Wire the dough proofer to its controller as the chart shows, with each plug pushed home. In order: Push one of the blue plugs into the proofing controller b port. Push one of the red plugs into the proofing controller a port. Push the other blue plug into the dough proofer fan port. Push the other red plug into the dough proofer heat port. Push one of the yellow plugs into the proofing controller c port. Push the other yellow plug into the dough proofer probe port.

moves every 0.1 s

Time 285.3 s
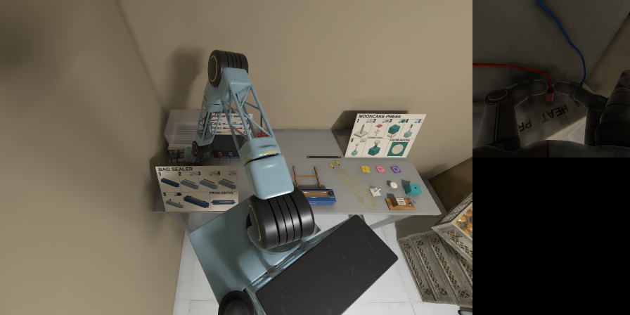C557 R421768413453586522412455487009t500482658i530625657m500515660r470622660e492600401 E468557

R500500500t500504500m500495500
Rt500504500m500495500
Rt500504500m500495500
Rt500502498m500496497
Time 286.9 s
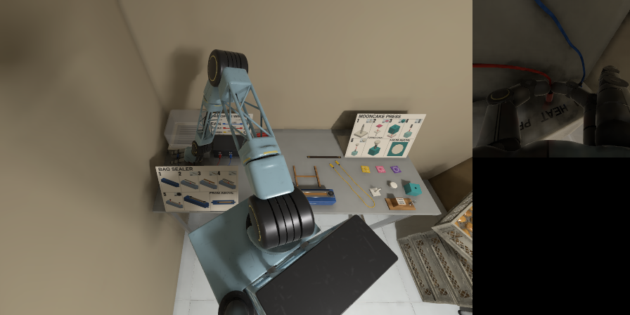C557 R421768413453586522412455487000t500486657i530602674m500509659r470604672e492599400 E468557

R499498502r500496502
R498498502r500494503
R498498503
R498499504
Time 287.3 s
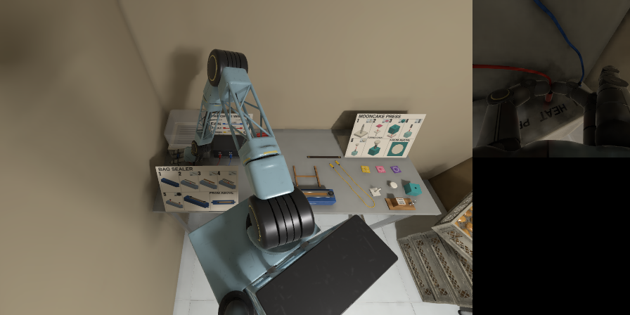C557 R420767414453586521412455487000t500486657i530602674m500509659r470598675e492599400 E468557

R499499505r500497501
R499499505
R499499506
R499499506
R499499507
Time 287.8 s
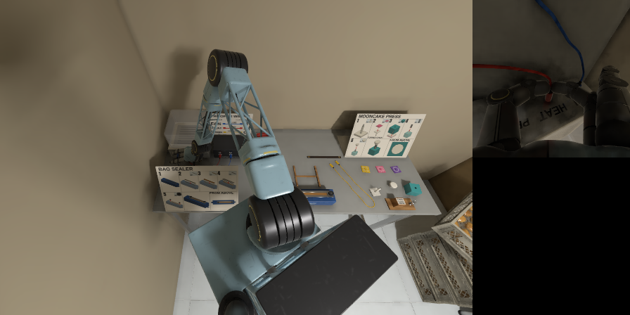C557 R420767414453586521412455487000t500486657i530602674m500509659r470595676e492599401 E468557

R499499507
R499499508
R499499508
R499499508
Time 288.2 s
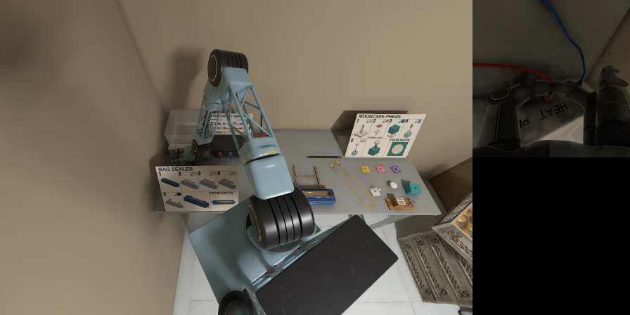C557 R420767415453586522412455487000t500486657i530602674m500509659r470595676e492599401 E468557

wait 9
R500499504
R500499503
R500499502
R500499502
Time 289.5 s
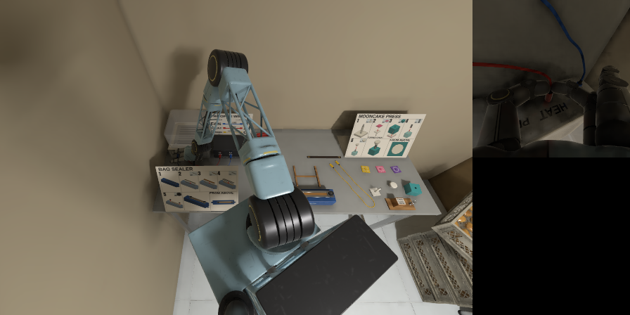C557 R420767415453586522412455487000t500486657i530602674m500509659r470595676e492599400 E468557

R500499501
R500499500
R500499499
R500499498
R500500497
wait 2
